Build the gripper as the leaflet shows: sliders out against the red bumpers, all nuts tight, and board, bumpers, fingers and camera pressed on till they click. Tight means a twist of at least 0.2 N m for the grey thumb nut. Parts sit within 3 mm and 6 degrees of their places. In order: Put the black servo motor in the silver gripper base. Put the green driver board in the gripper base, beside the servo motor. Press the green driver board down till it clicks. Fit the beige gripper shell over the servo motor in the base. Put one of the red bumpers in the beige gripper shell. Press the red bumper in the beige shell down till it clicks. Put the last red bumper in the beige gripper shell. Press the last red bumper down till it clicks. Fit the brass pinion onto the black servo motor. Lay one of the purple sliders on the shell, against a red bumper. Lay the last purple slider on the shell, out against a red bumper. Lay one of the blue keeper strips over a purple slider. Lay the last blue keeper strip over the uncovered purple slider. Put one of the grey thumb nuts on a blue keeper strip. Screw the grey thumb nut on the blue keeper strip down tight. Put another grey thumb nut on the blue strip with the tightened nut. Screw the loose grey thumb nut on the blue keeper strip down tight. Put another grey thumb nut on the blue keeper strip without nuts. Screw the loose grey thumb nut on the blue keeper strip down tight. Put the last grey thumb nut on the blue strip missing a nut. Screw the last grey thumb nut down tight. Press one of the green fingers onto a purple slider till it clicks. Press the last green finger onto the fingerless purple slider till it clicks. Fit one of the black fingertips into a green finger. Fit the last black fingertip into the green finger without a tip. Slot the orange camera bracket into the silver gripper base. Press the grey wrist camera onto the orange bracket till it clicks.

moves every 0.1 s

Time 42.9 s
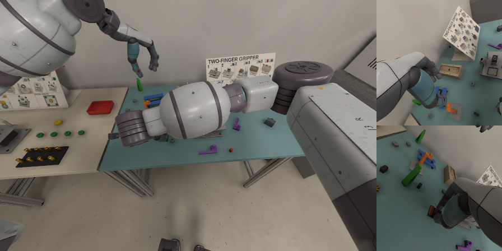C551 R474619334518598504508494600004t522541652i524574654m509556579e575549324 L456565379500600499442500419050t521478653i530407654m506407654e353553299 E511551

R545489527500497500500e554482487
R545490526500496500500e552484484
R545491527500496500500e552486481
R545492526500497501500e551489478
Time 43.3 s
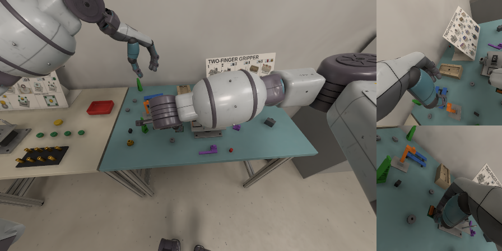C551 R492615345518598505503495600004t522541652i524574654m509556579e596542317 L456565379500600499442500419050t521478653i530407654m506407654e353553299 E511551

R543495524500497501500e546498477
R539498522500497500500e541503478
R532502518
R525505514501498500500
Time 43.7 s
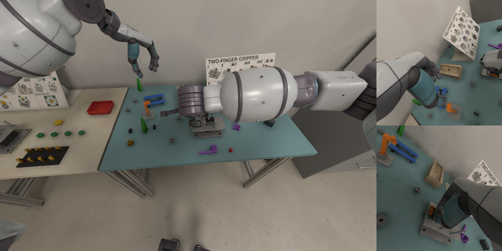C551 R508614354517598505499495600004t522541652i524574654m509556579e612542309 L456565379500600499442500419050t521478653i530407654m506407654e353553299 E511551

R515511509
R508514504
R502510501
L500500500
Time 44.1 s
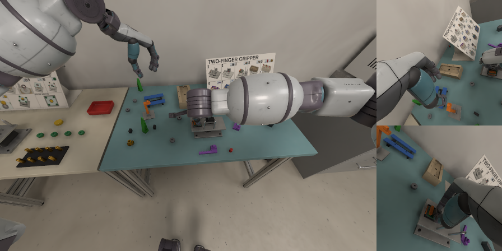C551 R512618356517598506498494600004t522541652i524574654m509556579e616545307 L456565379500600499442500419050t521478653i530407654m506407654e353553299 E511551

hold
hold
R499501501500499499500
R499502501
R499503501
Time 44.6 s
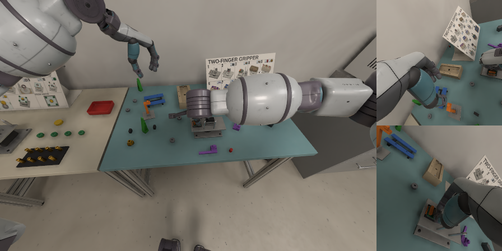C551 R512619357518598506497494600004t522541652i524574654m509556579e616545307 L456565379500600499442500419050t521478653i530407654m506407654e353553299 E511551

R500504500
R500505500
R500504500
hold
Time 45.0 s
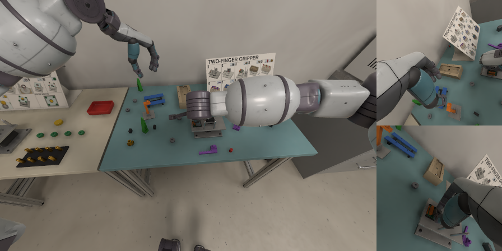C551 R512620357518598506497494600004t522541652i524574654m509556579e616546307 L456565379500600499442500419050t521478653i530407654m506407654e353553299 E511551

R500501500
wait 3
Rt501506498i501494498
Rt500499500i500499500
Ri500501500
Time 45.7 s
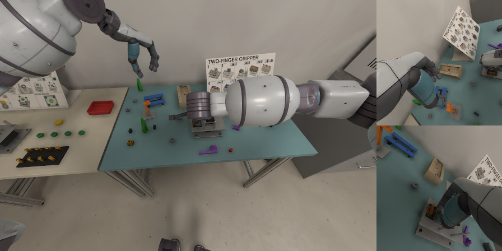C551 R512621357518598506497494600005t522540652i524575654m509556579e616546307 L456565379500600499442500419050t521478653i530407654m506407654e353553299 E511551

R500500500500499500500e499496501
Rt500499500i500501500
R500499500500500500500i500501500
R500494500t500495500i499505500m500500501
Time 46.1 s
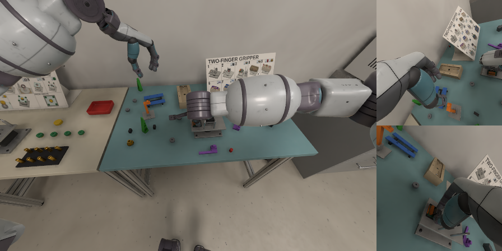C551 R512620357518598506497494600007t521539653i524576655m509556579e616545307 L456565379500600499442500419050t521478653i530407654m506407654e353553299 E511551

R500489500t500494500i499507500m500501504
R500488498m500498508
R500491495m500498510
R500496487t500499501
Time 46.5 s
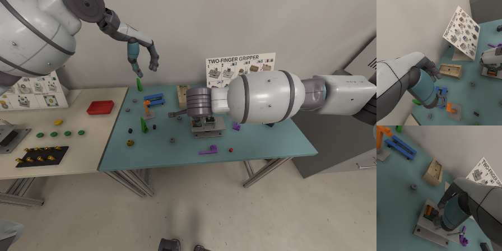C551 R512616356518598506497494600016t521533653i523583655m509554586e616543307 L456565379500600499442500419050t521478653i530407654m506407654e353553299 E511551

R500500481m500501504e502499498
R500503484m500500503
R500504493
R500506499m500500502
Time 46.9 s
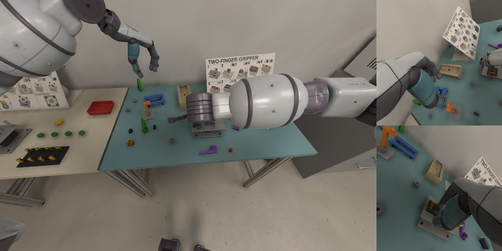C551 R512617350518598507497494600016t521533654i523583655m509554591e617544307 L456565379500600499442500419050t521478653i530407654m506407654e353554299 E511551

R500506501
Rm500500501
R501505500
hold
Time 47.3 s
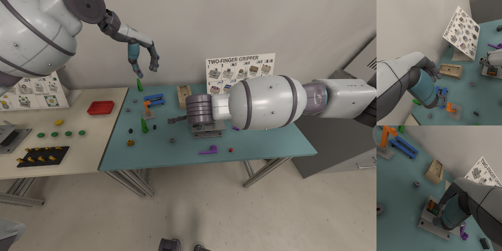C551 R512618351517598507497493600016t521533654i523583654m509554593e617544307 L456565379500600499442500419050t521478653i530407654m506407654e353554299 E511551

Ri500501501
hold
R502497500 L504504506500503500500t500503500i500496500m500496500
R504482500498499501500 L512512514500507500500t500507500i500493500m500493500
R510466500499498502500e516478490 L520521522500510500500t500510500i500490500m500490500
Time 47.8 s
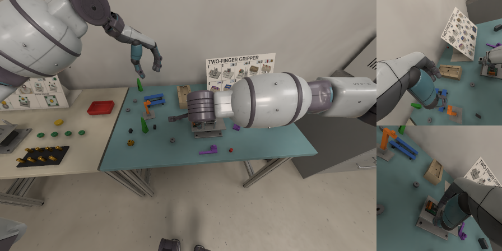C551 R513613350517598507496494600016t521533654i523584655m509554593e618543306 L459568382500600499437500423059t521482653i530402654m506402654e355555301 E511551

R519456499499497502500e525471482 L526527527500513500500t500511500i500489500m500489500
R528456495498496502500e534473473 L528530530500515500500t501512500i500489500m500489500
R535457494498496503500e539476465 L529530531501516500500t501512500i500489500m500489500
R540463493498496503500e542481459 L529533530501515500500t500512500i500489500m500489500
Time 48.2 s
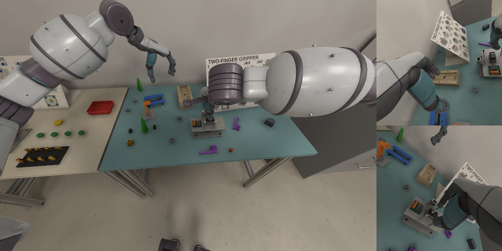C551 R524596348513599506491495599016t521533654i523584655m509554593e631532296 L469580394500600499422500437087t522496653i530388655m506388654e365561310 E511551

R544466494498497503500e543484454 L529532530501515500500t500511500i500489500m500489500
R546469493498497503500e542487450 L528531531501515500500t500510500i500490500m500489500
R548473492498496503500e539491447 L527533531500516500500t500508500m500492500
R549474492499496503500e537494444 L527533530500516500500i500496500
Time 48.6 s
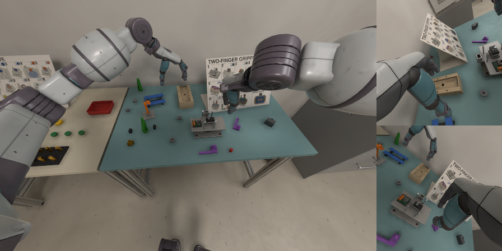C551 R543584345509599505486497599016t521533654i523584655m509554593e648527276 L480593407500600499410500456112t521508653i530376655m506376654e379568320 E511551

R550476492499496503500e533497443 L526533529501515500500
R550478492498496503500e530499443 L525534527501514500500
R550479492498496503500e526499443 L524534526501514500500
R551481492498497503500 L520532522501513500500
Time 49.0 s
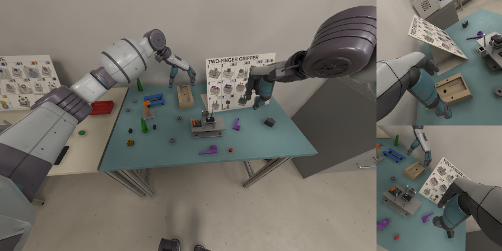C551 R563575342505600503480498598016t521533654i523584655m509554593e661526253 L490607418500600499403500475114t521509653i530375655m506375654e396573328 E511551

R551481492498497502500 L515530516501511500500
R552483491498497502500 L508523509500508500500
R551483491498496503500 L503511504
R550485492498496503500
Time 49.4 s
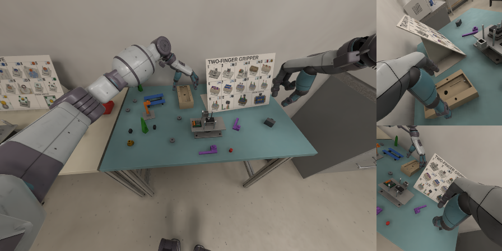C551 R583568339501600501475499597016t521533654i523584655m509554593e667529232 L493615422501600499401500485114t521509653i530375655m506375654e405576331 E511551

R546487492498497502500
R534490494499498501500
R517496498
hold
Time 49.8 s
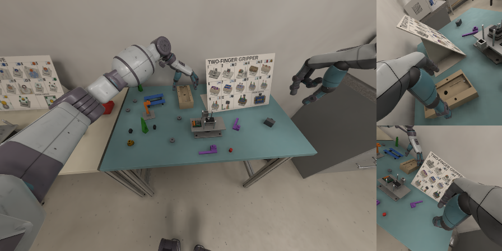C551 R595565338500600500473500596016t521533654i523584655m509554593e669530221 L493615422500600500401500484114t521509653i530375655m506375654e404576331 E511551

R499500501
hold
hold
hold
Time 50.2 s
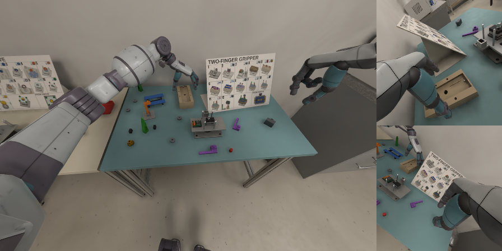C551 R595565338500600500473500596016t521533654i523584655m509554593e669530221 L493615422500600500401500484114t521509653i530375655m506375654e405576331 E511551

hold
L500500500
hold
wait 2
L500510500
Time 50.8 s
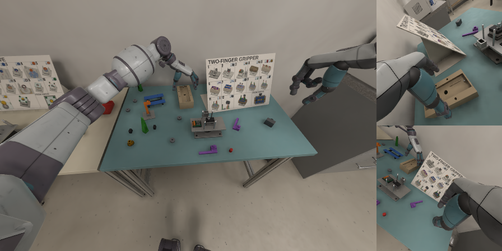C551 R595565338500600500473500596016t521533654i523584655m509554593e669530221 L493615422500600500401500484114t521509653i530375655m506375654e405576331 E511551

L499521501501499500500
L499528501
L499524501
R500500500 L500517500
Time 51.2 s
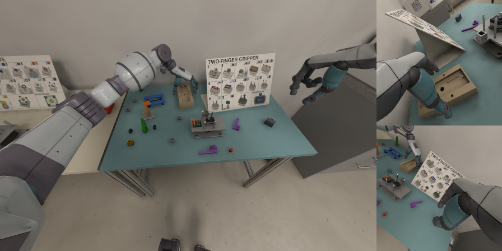C551 R595565338500600500473500596016t521533654i523584655m509554593e670530221 L493624422500600500401500483114t521509653i530375655m506375654e405580329 E511551

L501513499
hold
L500503500
hold
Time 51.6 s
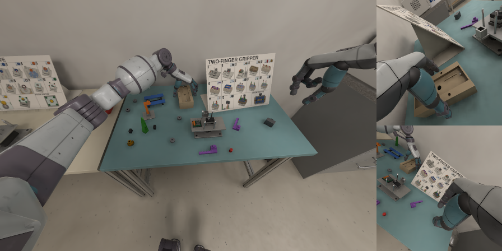C551 R595565338500600500473500596016t521533654i523584655m509554593e669530221 L493627422500600500401500483114t521509653i530375655m506375654e405581329 E511551

hold
hold
Lt500495500i500504500m500504500
Lt500494500i500505500m500505500
Lt500494500m500505500
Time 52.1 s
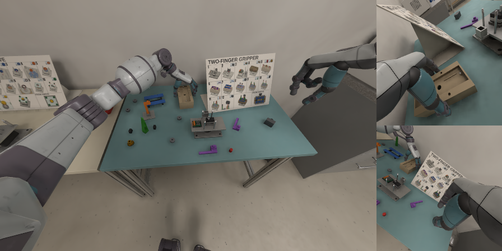C551 R595565338500600500473500596016t521533654i523584655m509554593e669530221 L493627422500600500401500483105t521504653i530380655m506379654e405581329 E511551

Lt500495500i500504500m500505500
Lt500494500i500505500m500505500
Lt500494500m500505500
Lt500495500i500504500m500505500
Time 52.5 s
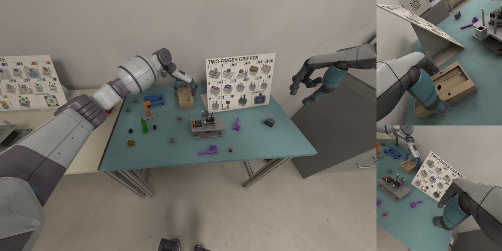C551 R595565338500600500473500596016t521533654i523584655m509554593e669530221 L493627422500600500401500483093t521498653i530385655m506384654e405581329 E511551

Lt500495500i500505500m500505500
Lt500499500m500505500
Li500505500m500505500
Lt500495500i500502500m500501500
Lt500483501i500508501m500504500
